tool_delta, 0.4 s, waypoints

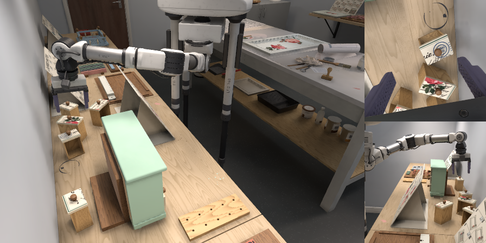R -421 479 828, -11 99 -2, -87 -11 -48, 90. Base. Camera 718, 0 55 83, 100 0 0

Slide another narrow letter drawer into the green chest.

R480534569512505480500 B500500500
